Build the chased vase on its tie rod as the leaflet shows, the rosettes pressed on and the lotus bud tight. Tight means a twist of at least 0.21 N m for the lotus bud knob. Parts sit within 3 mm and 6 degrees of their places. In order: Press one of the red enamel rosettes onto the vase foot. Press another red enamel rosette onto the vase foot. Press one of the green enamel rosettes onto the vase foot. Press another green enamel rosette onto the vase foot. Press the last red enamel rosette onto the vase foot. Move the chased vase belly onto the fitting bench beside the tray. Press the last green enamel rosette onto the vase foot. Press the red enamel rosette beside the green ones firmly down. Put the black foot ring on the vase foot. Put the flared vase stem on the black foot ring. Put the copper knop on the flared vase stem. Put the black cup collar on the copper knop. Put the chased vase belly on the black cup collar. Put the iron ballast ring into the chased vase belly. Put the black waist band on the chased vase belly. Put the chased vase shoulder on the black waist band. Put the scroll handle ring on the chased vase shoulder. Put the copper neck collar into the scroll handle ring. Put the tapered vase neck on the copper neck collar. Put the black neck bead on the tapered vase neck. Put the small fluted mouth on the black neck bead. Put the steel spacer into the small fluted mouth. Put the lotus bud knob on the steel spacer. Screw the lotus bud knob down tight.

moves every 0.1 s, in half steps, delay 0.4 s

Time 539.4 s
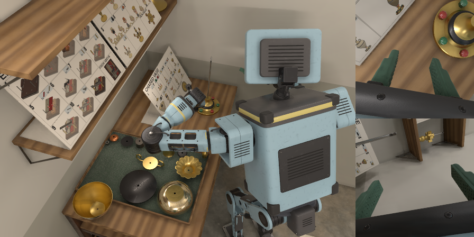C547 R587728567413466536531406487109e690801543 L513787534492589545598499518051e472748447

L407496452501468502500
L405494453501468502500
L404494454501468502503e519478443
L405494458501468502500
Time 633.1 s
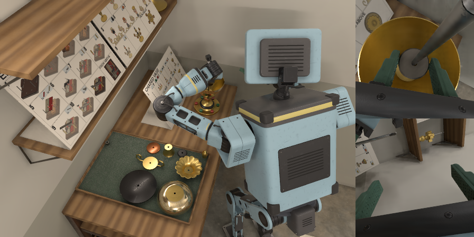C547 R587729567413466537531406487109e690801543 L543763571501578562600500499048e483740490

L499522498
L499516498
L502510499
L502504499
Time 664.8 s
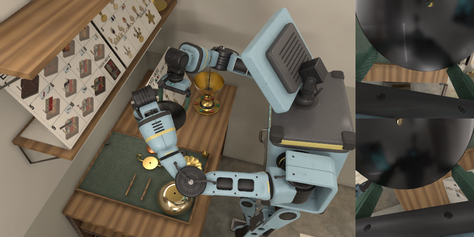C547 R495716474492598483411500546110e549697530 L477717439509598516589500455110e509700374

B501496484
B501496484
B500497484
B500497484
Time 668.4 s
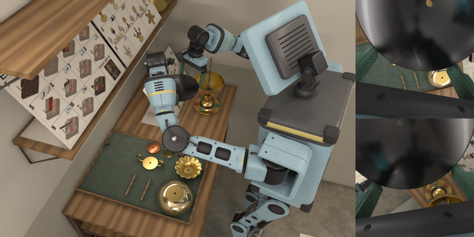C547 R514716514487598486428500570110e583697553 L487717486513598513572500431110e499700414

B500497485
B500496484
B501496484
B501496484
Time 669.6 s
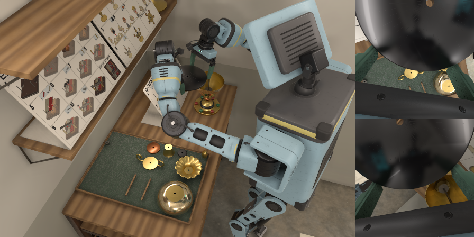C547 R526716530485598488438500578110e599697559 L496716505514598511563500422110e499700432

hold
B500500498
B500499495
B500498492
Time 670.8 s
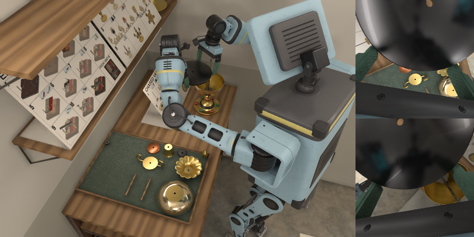C547 R534716538485598489443500582110e609697562 L502716516515598510557500418110e499700443

B500497485
B500497486
B500498487
B500498490
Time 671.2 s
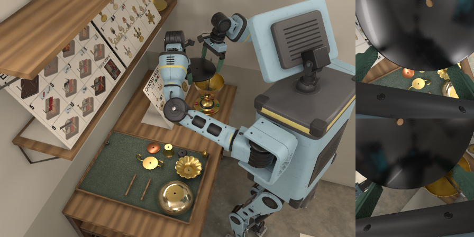C547 R539715542484598490447500585110e614697563 L506716522515598509553500415110e500700448

B500498492
B501498495
B501499497
hold
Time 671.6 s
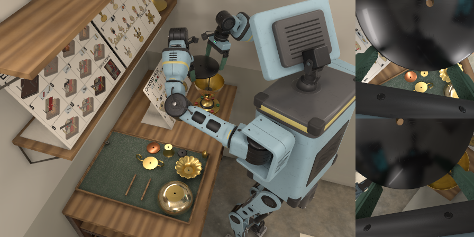C547 R544716547484598491451500587110e621697564 L510716528516598509550500413110e501700455

B500500497
B500499495
B500498492
B500498489
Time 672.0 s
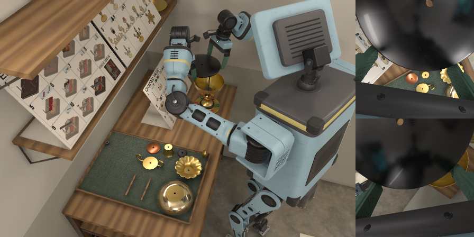C547 R545716548484598491452500588110e622697564 L511717530516598508549500413110e501700457

B500497487
B500497486
B500497485
B501497484
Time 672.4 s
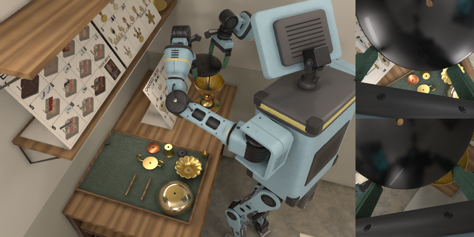C547 R548716550483598491454500589110e625697565 L514716532516598508547500412110e502700460

B501496483
B501496483
B500496484
B500497485
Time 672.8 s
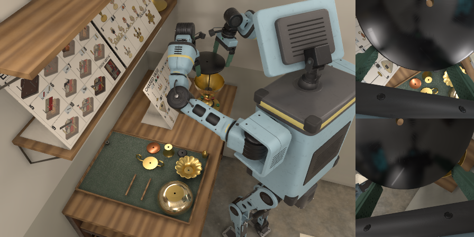C547 R554716554483598492458500591110e631697565 L518716538517598507543500409110e504700466

B500497487
B500498488
B500498490
B501498493
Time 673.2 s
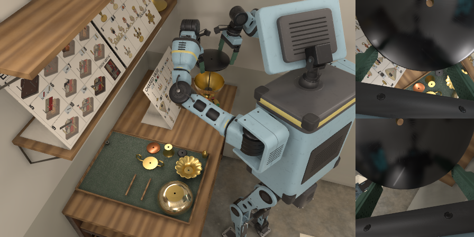C547 R560716558483598493463500593110e638697565 L524716544517598507538500408110e506700473

B501499496
hold
B500499496
B500498493
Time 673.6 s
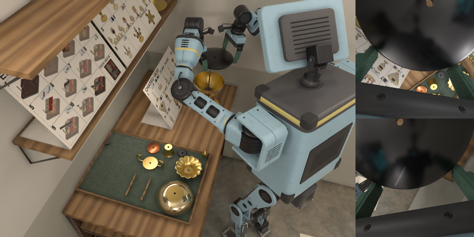C547 R564716560482598493465500594110e642697565 L528716547517598506535500406110e507700477

B500498490
B500499493
hold
hold
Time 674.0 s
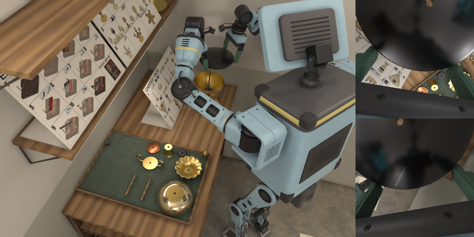C547 R565716561482598493466500594110e643697566 L528717548517598506534500406110e507700478

hold
hold
hold
hold
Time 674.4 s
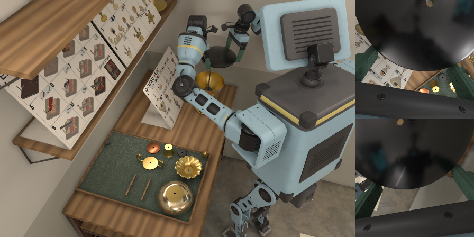C547 R567716562482598494468500595110e646697565 L531716550517598506533500406110e508700480

hold
hold
R487498498 L515498508
R484500503 L513500512
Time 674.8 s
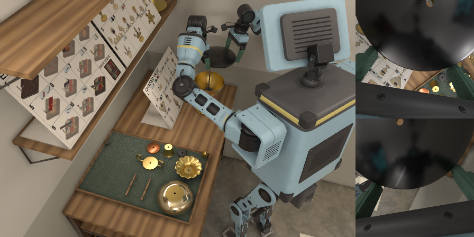C547 R567716562482598494468500595110e646697565 L531716550517598506533500406110e508700480

R481502506 L510500518
R480502510 L510502520
R478502514 L507504523
R476504515 L507506526
R476508515 L507508526
R476508515 L507508526
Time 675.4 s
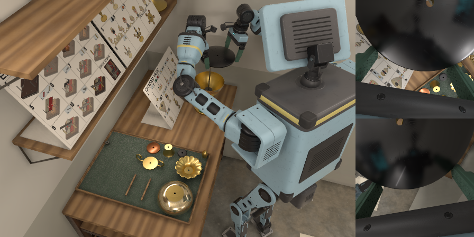C547 R566716564482598494468500595110e645697565 L530717552517598505533499405110e510699482

R476510515 L507510526
R478510514 L508510525
R478510511 L510510523
R478512511 L509510522
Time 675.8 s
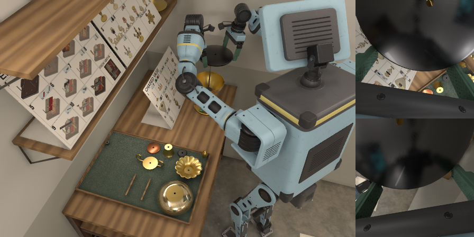C547 R564717568483598494468500595110e644697564 L528718556517598505533499406110e512698484

R478512509 L510512520
R480512507 L513512518
R481508503 L515508514
R483504499 L516504510
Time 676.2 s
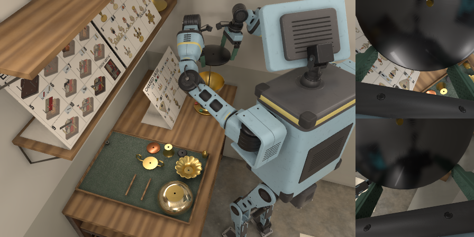C547 R562720573482598494468500595110e641697564 L525721561517598505533499406110e516696487

hold
L518500505
R486498493
hold
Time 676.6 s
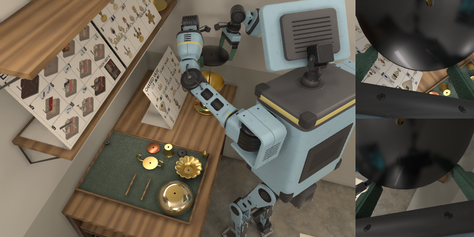C547 R561723576482598494468500595110e640698563 L524724563517598505533499406110e517696488

hold
hold
hold
R486498493
R486500493 L521500506
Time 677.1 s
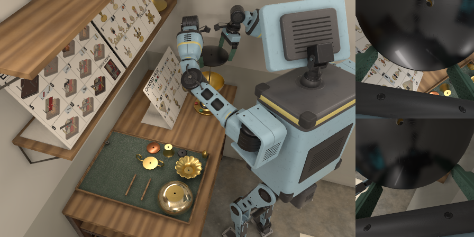C547 R561723576482598494468500595110e640698563 L524724563517598505533500406110e517697488

R486502493 L521502506
R488502492 L520502504
R486500493 L520502504
R486500493 L518502505
R486500493 L518502505
R486502493
L520500504
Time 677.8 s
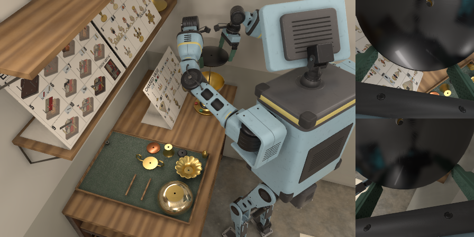C547 R561724576483598494468500595110e641699563 L524725563517598505533500406110e517697488

R486500493 L520500504
R486500493 L520502504
R486502493 L518502505
L518502505
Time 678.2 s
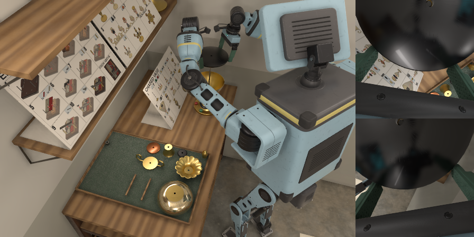C547 R561725576483598494468500595110e641699563 L524726563517598506533500406110e517698488

R485500492
R485500492 L520500504
R486502493 L520502504
R486502493 L520502504
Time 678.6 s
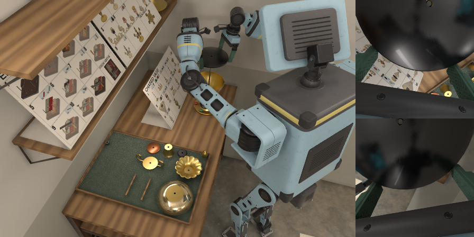C547 R561726576483598494468500595110e641700563 L524726563517598506533500406110e517698487

R486502493 L520502504
R486502493 L520502504
R486502493 L520504504
R485502492 L520504504
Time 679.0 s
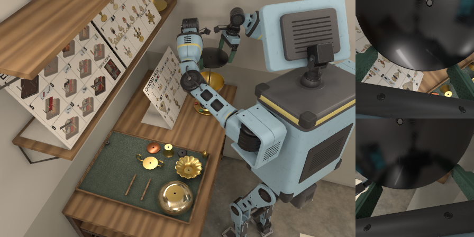C547 R561727576483598494468500595110e641700564 L524727563517598506533500406110e517699487

R486502493 L520504504
R486504493 L520506504
R486504493 L521506506
R486506493 L518506505
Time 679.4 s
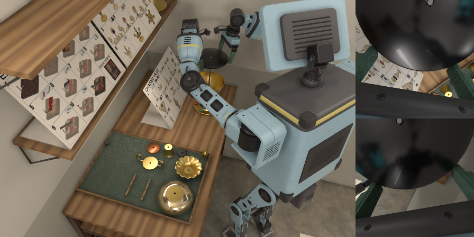C547 R561728576483598494468500595110e641701564 L524728563517598506533500406110e516700487

R485506492 L520506504
R485506492 L520508504
R486506493 L521508506
R486504493 L521506506
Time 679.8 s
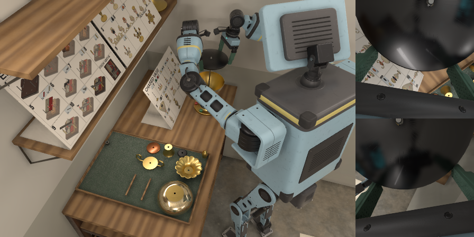C547 R561729576483598494468500595110e641702564 L524730563517598506533500406110e516701487

hold
hold
hold
hold
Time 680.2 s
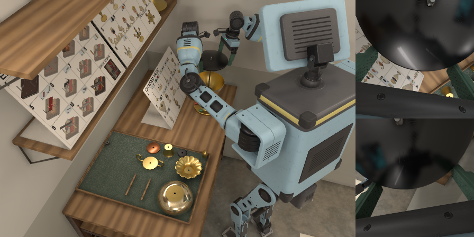C547 R561731576483598494468500595110e642703564 L524732563517598505533500406110e516702487

hold
R485500492 L518500505
R485504492 L520504504
R485506492 L520506504
R486506493 L520508504
R486508493 L520508504
R486510493 L518510505
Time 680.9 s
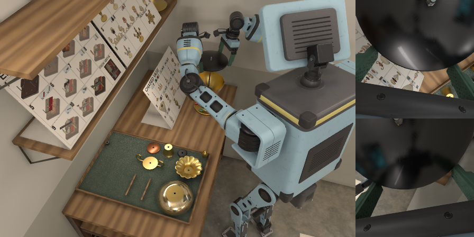C547 R561732576483598494468500595110e642704564 L524732563517598505533500406110e516702487

R485508492 L518510505
R485508492 L520510504
R485508492 L520510504
R486510493 L520510504
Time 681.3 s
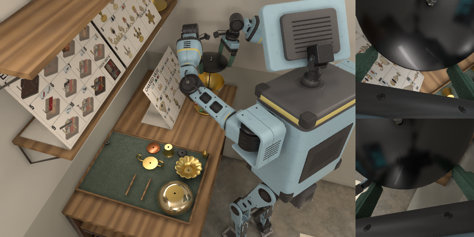C547 R561734576482598494468500595110e642705564 L524735563517598506533500406110e516704486

R486508493 L518510505
R486508493 L519508507
R485508492 L520508504
R485508492 L520510504
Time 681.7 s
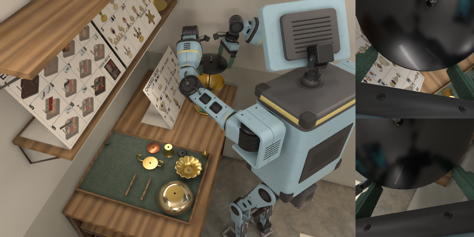C547 R561737576483598494468500595110e643706564 L524737563517598505533500406110e515705486

R485508492 L520510504
R486508493 L520510504
R486508493 L521510506
R486508493 L521510506
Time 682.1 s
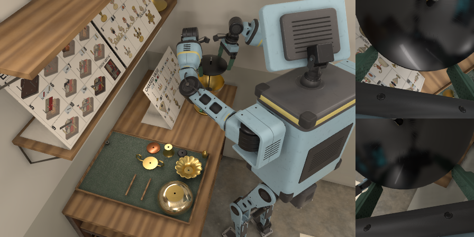C547 R561739576483598494468500595110e643708564 L524740563517598505533500406110e515707486

R486508493 L520510504
R485508492 L520510504
R485508492 L520510504
R485508492 L521510506
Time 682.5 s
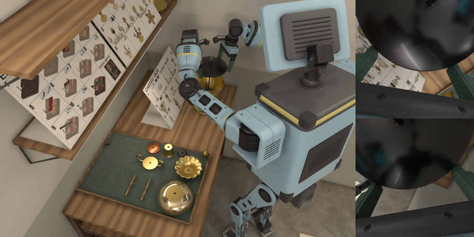C547 R561742576483598494468500595110e643709564 L524742563517598505533500406110e515708486

R486508493 L519510507
R486508493 L521510506
R485508492 L520510504
R485508492 L520510504
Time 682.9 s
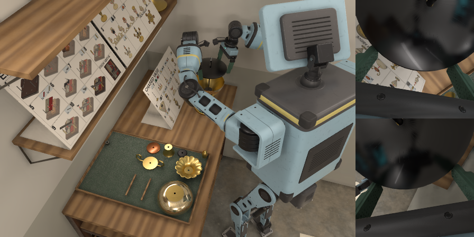C547 R561744576483598494468500595110e643711564 L524745563517598506533500406110e515710485

R485508492 L520508504
R486508493 L521508506
R486508493 L521510506
R486508493 L521510506
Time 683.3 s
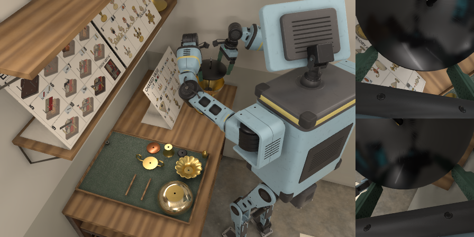C547 R561747576483598494468500595110e644712564 L524747563517598505533500406110e515711485

R485508492 L520510504
R485508492 L520510504
R485508492 L521510506
R483506493 L521508506
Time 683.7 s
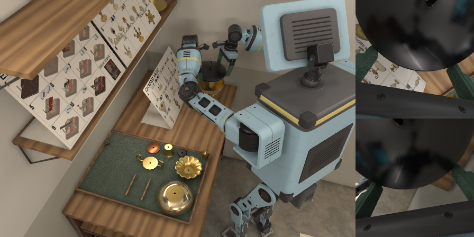C547 R561749576483598494468500595110e644713564 L524749563517598505533500406110e515712485

R485506492 L521508506
R485508492 L521510506
R485508492 L521510506
R485508492 L521510506
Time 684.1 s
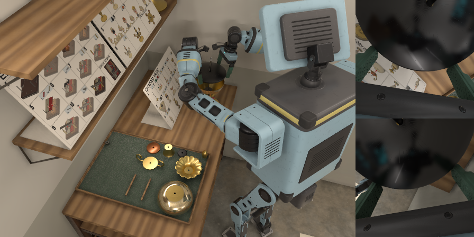C547 R561752576483598494468500595110e644715563 L524752563517598505533500406110e515714485

R485508492 L521510506
R485508492 L521510506
R483506493 L521508506
R483506493 L521508506
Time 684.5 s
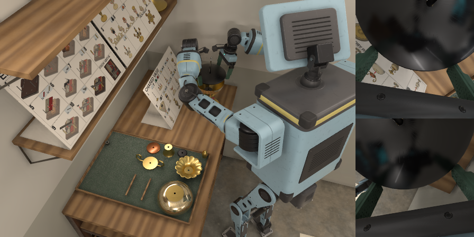C547 R561754576483598494468500595110e644716563 L524755563517598505533500405110e515715484

R485506492 L521510506
R485508492 L521510506
R485508492 L521510506
R485508492 L521510506
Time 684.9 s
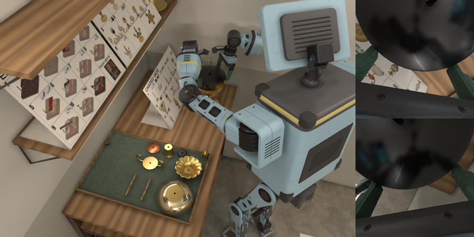C547 R561757576483598494468500595110e645717563 L524757564517598505533500406110e515716484

R484508490 L521510506
R484506490 L521510506
R483506493 L521510506
R483506493 L521510506
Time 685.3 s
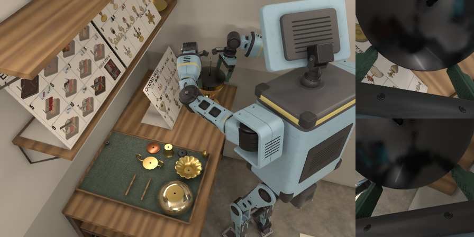C547 R561759576483598494468500595110e645719563 L524760564517598505533500405110e515718484

R485506492 L521508506
R484506490 L522508504
R484506490 L521508506
R485504492 L521506506
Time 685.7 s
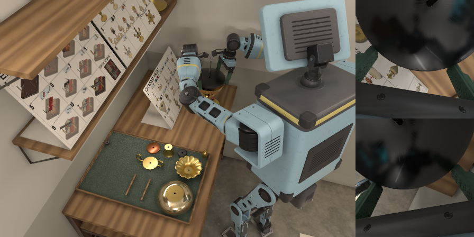C547 R561762576483598494468500595110e645720563 L524762564517598505533500405110e516719484

R485502492 L521504506
R485500492 L521502506
R484500490 L521502506
R484500490 L521502506
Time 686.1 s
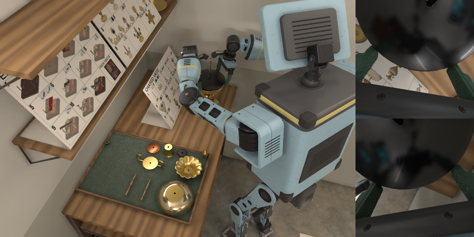C547 R561764576483598494468500595110e645721562 L524764564517598505533500405110e516720484

R482500492 L521502506
R483500493 L521502506
R500500500500500500500 L500500500500500500500
hold
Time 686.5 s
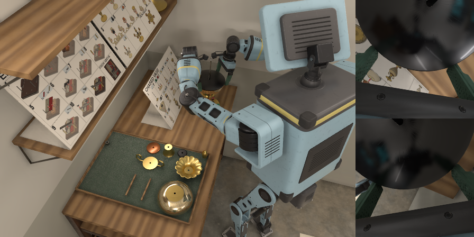C547 R561765576483598494468500595110e645721562 L524765564517598505533500405110e516720484

hold
hold
hold
R507498502500500503500 L493500498500500497500
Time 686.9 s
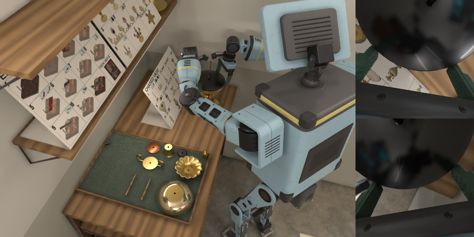C547 R561765576483598494468500595110e645721562 L524766563516599505533500405110e516720484

R514496504498500504500 L486498496502500496500
R515490505498502504500 L485490495
R511482504 L489482496502500499500
R510468502500500503500 L492468497
R507460499 L496460493
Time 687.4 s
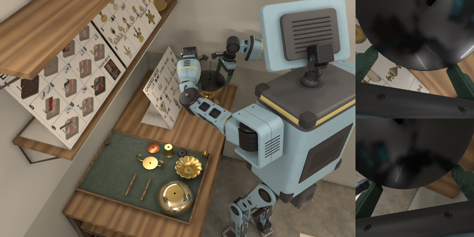C547 R562765576482598494468500595109e647722563 L523766563518598506532499405110e515720483

R509462489 L504464483
R512472474 L510474472
R514480461 L512480460
R513484454 L516482454
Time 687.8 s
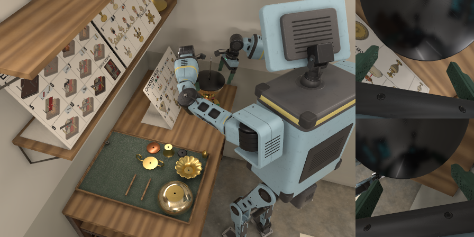C547 R564760577479598493468500595109e650720564 L521761562519598507532500405110e513718482

R513490454 L514490453499500498500
R513492457 L513492457
R511494458 L511494458
R511494458 L510494460e474498467
